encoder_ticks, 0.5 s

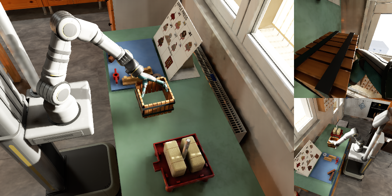R joints -45 24 -23 122 -79 45 77, 474 3 137, -2 -72 -69, 100 -5 3, 81, tips 1 -11 99, 18 110 89, 3 110 92. Torso joints 536. Base. Camera 289 -677 987, 14 61 -78, 98 -22 1
1538,2320,1786,3440,1152,2563,2918,81,1,-11,99,18,110,89,3,110,92,536,0,0,2048

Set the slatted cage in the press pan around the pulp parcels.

1585,2269,1744,3451,1110,2516,2868,81,11,-50,61,19,123,77,1,133,69,536,0,0,2048
